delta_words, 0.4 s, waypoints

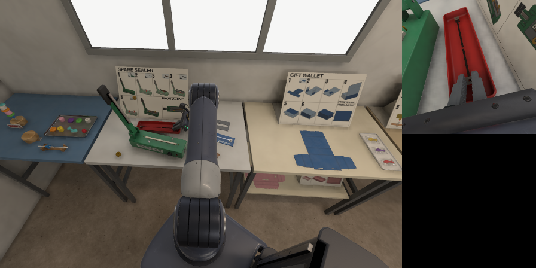R -154 780 702, -77 64 5, 7 0 100, 13. Base. Camera 1551, 0 77 64, 100 0 0

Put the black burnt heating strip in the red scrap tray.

R right 1 down 2 open 15 B500500500
